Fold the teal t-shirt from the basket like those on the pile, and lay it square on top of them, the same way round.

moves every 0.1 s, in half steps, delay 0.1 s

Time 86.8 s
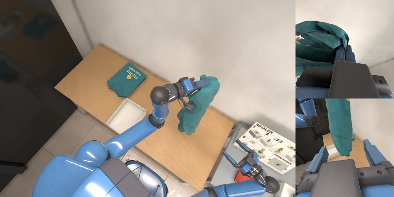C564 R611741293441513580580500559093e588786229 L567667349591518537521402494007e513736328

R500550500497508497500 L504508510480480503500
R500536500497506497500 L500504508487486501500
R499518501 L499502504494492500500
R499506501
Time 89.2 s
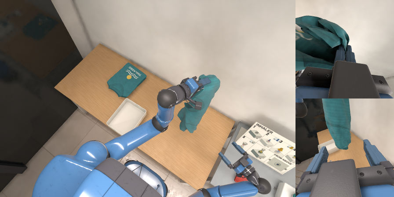C564 R611753293446517582584500555093e582792227 L568669352584526548522403513007e517733323

hold
hold
hold
hold
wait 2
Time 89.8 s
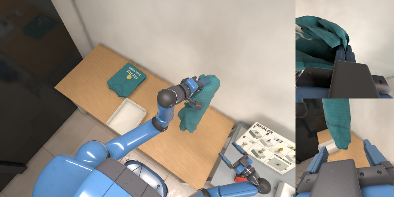C564 R611753293446517582584500555093e582792227 L568669352584526548522403513007e517733323

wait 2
R492508506501504502500 L501510504497498502500
R482520512501508502500 L502524511495496506500
R472532519503512501500 L501538519492496510500
R465540527503516501500 L500546524491494511500
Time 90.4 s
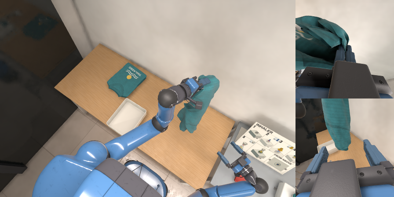C564 R609756294448516584585500552093e579794227 L568671353582529549524404515007e517734323

R463544531503518501500 L501550526489492512500
R462546529503518501500 L501552526490492514500
R463544528504516502500 L501552526490494514500
R463544528504516502500 L503552525489494512500
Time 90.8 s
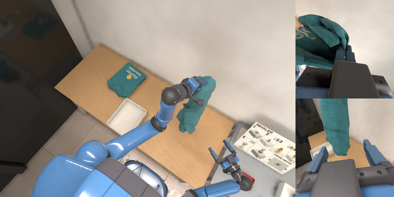C564 R602765301460514590591499541093e564803225 L569682359577540550533408523007e515738324

R465546527503516501500 L504552527489494512500
R465544527503518501500 L504552527490492514500
R465542527503518501500 L504552527490492514500
R464544525504518502500 L501554523489494512500
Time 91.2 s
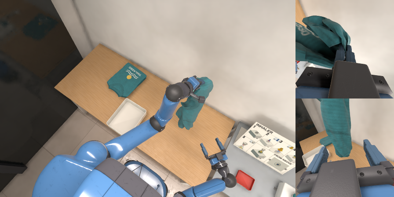C564 R594775307471512595596499529093e548808222 L570694365569551551541414532007e513742325

R465544524504516502500 L501552523491494511500
R465544524503516501500 L501550523492492513500
R465544524503518501500 L501550523490492514500
R465542524503518501500 L503548522489494512500
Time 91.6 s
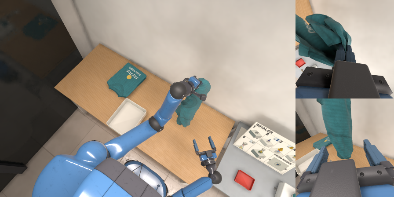C564 R586785313484509598599500516093e534810216 L571706371561561550547421540007e512745325

R469534519503514501500 L502538518492496510500
R479524512503508501500 L502526513496496508500
R489514505501504502500 L502514506
L500504500498500501500
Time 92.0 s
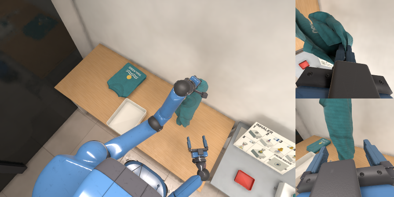C564 R580792317494507600600500506093e525810209 L571715375554569548551428546007e511746326

hold
hold
hold
hold
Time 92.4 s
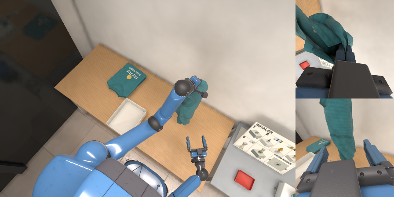C564 R580793318495507600600500505093e524810209 L572716375553570548552428547007e511746326

hold
hold
hold
hold
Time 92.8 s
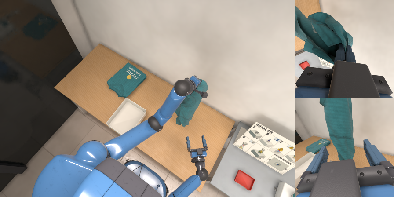C564 R580793318495507600600500505093e524810209 L571716375553570548552428547007e511746326

hold
hold
hold
hold
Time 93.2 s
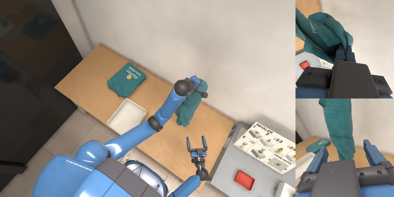C564 R580793318495507600600500505093e524810209 L571716375553570548552428547007e511746326

hold
hold
hold
hold
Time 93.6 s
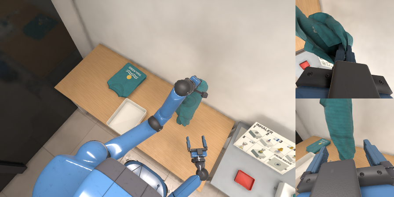C564 R580793318495507600600500505093e524810209 L571716375553570548552428547007e511746326

hold
hold
hold
hold
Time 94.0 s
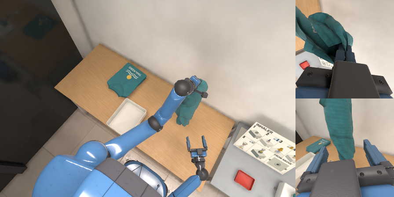C564 R580793318494507600600500505093e524810209 L571716375553570548552428547007e511746326

hold
hold
hold
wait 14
R491500508500508500500
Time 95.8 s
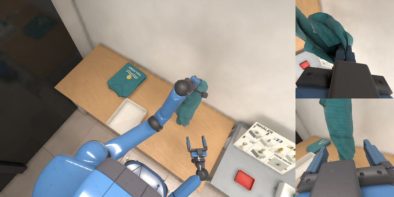C564 R580793318494507600600500505093e524810209 L571716375553570548552428547007e511746326

R482504517500516500500
R473506524500526500500
R468506527500532500500
R469504526502528499500
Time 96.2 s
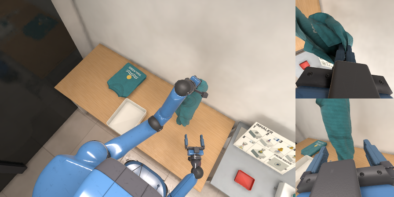C564 R577794321506507600600501494093e522810205 L572716375553570548552428547007e511746326

R476504521502522499500
R481506518500518500500
R481506518500518500500
R481504515500518500500
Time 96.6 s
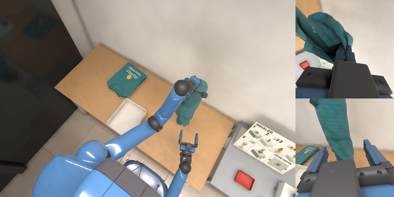C564 R571796326524507597597500476093e522809200 L571716375553570548552428547007e511746326

R483500514502516499500
R483500514500516500500
R481504515500518500500 L499498498
R478504518500522500500
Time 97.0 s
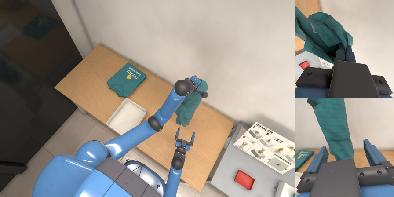C564 R567796330536506593593500464093e525810200 L572716375553570548552428547007e511746326

R476502521500524500500
R474502525502528499500
R469500526502532499500
R466498528502534499500
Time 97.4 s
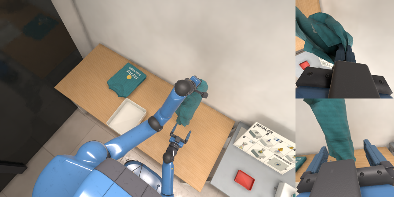C564 R562797335553506585585500447093e529810207 L572716375553570548552428547007e511746326

R467498530502536499500
R468498532500536500500
R471498535500534500500
R472498536500534500500
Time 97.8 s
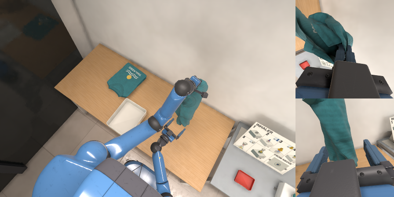C564 R554797342574505568568500426093e526810225 L572716375553570548552428547007e511746326

R472498536500534500500
R472500536500534500500
R473500538500534500500
R476498536500532500500
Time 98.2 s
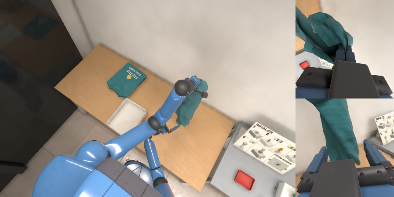C564 R548797350589504546546500411093e519803246 L572716375553570548552428547007e511746326

R480498528500524500500
R488498518500516500500
hold
hold
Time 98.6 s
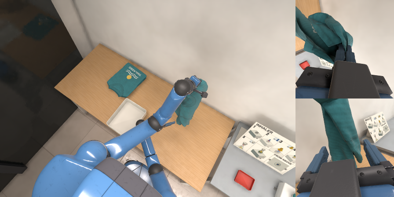C564 R544797356596503528528500404093e512793263 L571716376553570548552428547007e511746326

hold
hold
hold
hold
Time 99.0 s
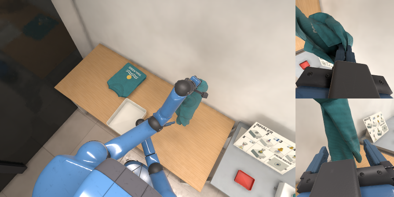C564 R544797356596503528528501404093e512793264 L572716375553570548552428547007e511746326

R498500501
hold
hold
hold
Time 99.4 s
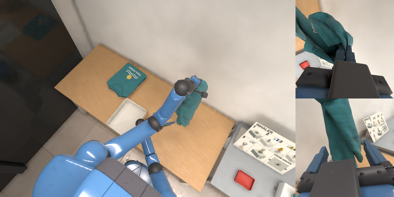C564 R544797357596503528528500404093e512793264 L571716375553570548552428547007e511746326

hold
hold
hold
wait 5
R509500506500504500472
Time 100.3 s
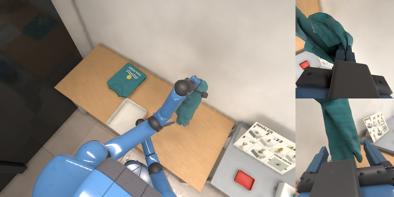C564 R544797356596503528528500404093e512793264 L572716375553570548552428547007e511746326

R520502511498508501500
R532502515498512501500
R542502515500514500500
R546502514500512500500
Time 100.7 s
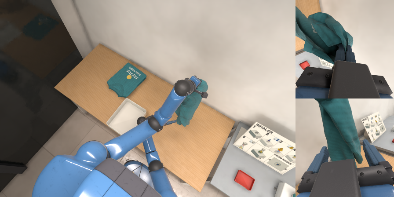C564 R548797358597504522522500403082e513790269 L571716375553570548552428547007e511746326

R547502512498508501500
R547500509
R545500505
R537500501
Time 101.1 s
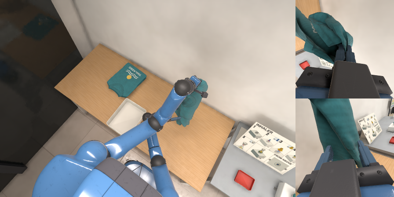C564 R559798361599504516516499401065e516786274 L572716375553570548552428547007e511746326

R527500501
R513500501
hold
hold
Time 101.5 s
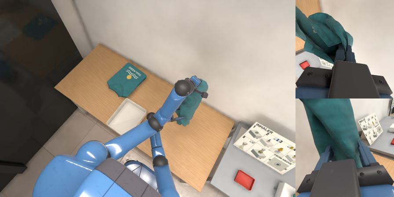C564 R565798362599504516516499401065e519786274 L572716375553570548552428547007e511746326

hold
hold
hold
hold
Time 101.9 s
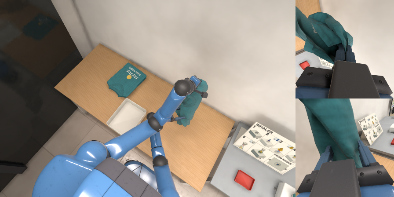C564 R565798362599504516516499401065e519786274 L571716375553570548552428547007e511746326

hold
hold
R500498500
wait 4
R494500495500500500460
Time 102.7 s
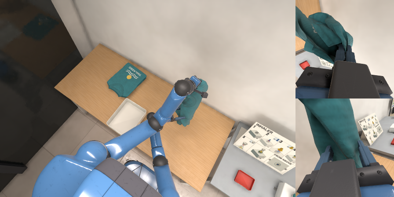C564 R565798362599504516516499401065e519786274 L572716375553570548552428547007e511746326

R489500488500500500490
R492498491502500499460
R498498497502500499460
R499500498500500500460
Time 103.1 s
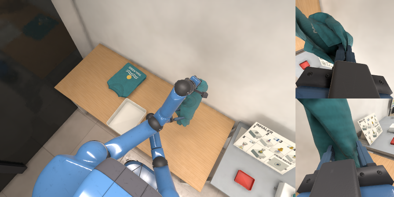C564 R564798360599503516516500401055e519787272 L572716375553570548552428547007e511746326

R499500498500500500460
R500500500500500500460
R500500500500500500490
R500498500500500500490
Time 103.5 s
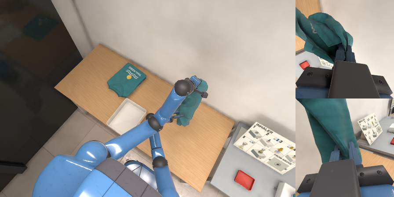C564 R564798360599504516516500401015e519787272 L572716375553570548552428547007e511746326

R499498498500500500494
R499498498500500500494
R499500498500500500490
R500500500500500500495
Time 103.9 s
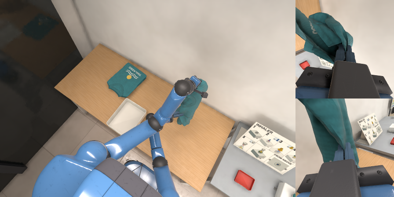C564 R564798360599504516516500401009e519787272 L572716375553570548552428547007e511746326

R500500500500500500494
R500498500500500500494
R499498498500500500494
hold
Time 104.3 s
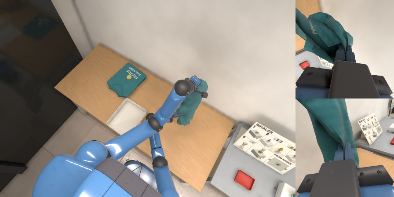C564 R564798361599504516516500401006e519787273 L572716375553570548552428547007e511746326

hold
hold
hold
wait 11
R507494495494496499500 L491496501502498499500
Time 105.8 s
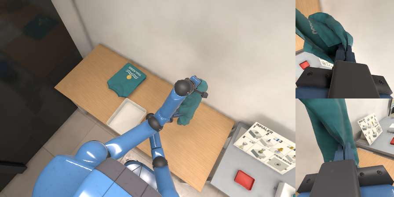C564 R564798360599504516516500401006e519787272 L572716375553570548552428547007e511746326

R513488491489490498500 L482494505504498495500
R521480485485484496500 L474492508505498494500
R529470482482480495500 L468488510507496493500
R531466478479478495500 L464486511507494493500
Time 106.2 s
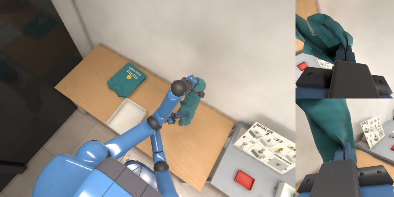C564 R567795358597504524525490404006e521793266 L567715377555566551548425545007e510748327

R529466478479478495500 L464488511507496493500
R528466481478478493500 L466490511507496493500
R526464482478478493500 L468488510507496493500
R526464482479478495500 L470490509507496493500
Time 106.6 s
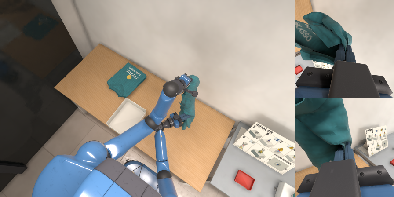C564 R574787354591506540540474412006e525801254 L560712380557560556542420542007e506752329

R525462483479478495500 L470492506507494493500
R525460480478480493500 L471490503507494493500
R525458480477480491500 L472490502508496494500
R525456480478482489500 L472494502507498495500
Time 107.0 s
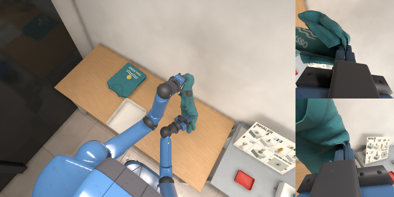C564 R579779350584510553552458425006e529804246 L553710381558553562536416539007e503755330

R524454479478484486500 L472494502505498497500
R524454479477484484500 L473494504503496498500
R522454480477484484500 L475494503502496496500
R521452478477486484500 L476494500504498495500
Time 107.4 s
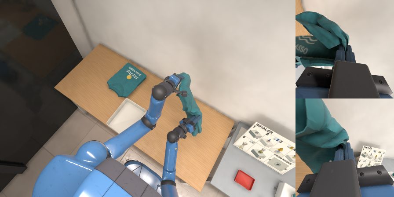C564 R585769345578512562556441441006e532805243 L547709382558550565533413537007e501757331

R520452476477486487500 L476494500505498497500
R519448478477484487500 L476492500505496497500
R517448479477484484500 L477492499505496497500
R517448479477486484500 L479494498503498498500
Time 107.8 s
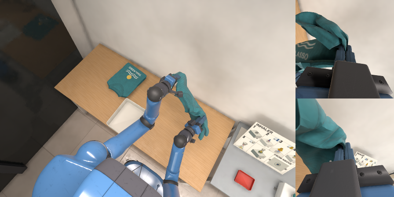C564 R589758341571516568555426460006e535805244 L542708382558546568530411535007e499759332

R518446480477486487500 L479496498503498498500
R518444483477484487500 L480496499504498495500
R516442484475484485500 L480498499504496495500
R514440485477486484500 L480498499503496498500
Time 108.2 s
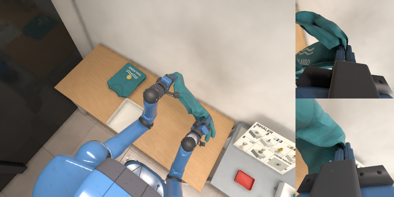C564 R593748337566521572551417478006e540801251 L538707382558543570527410533007e497761333

R513436487477486484500 L480496499503496498500
R511432488479486483500 L480496499505496497500
R510428490479486483500 L480498499505496497500
R510424490479486483500 L480498499503496498500
